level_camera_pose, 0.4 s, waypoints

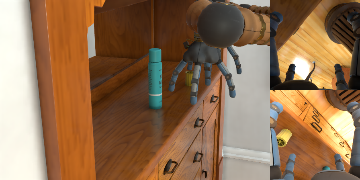R 340 459 1703, 0 100 0, -38 0 -93, 195, tips 0 -110 179, 109 0 179, 0 109 179, -109 0 179. L 226 440 1344, 0 100 0, 38 0 93, 195, tips 0 110 179, 110 0 179, 0 -110 179, -110 0 179. Camera 563, -1 31 95, 100 2 0
R585615676500600500462500407195t500500500i500500500m500500500r500500500 L557610586500600500538500593195t500500500i500500500m500500500r500500500

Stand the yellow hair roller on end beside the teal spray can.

R585616676 L557612586
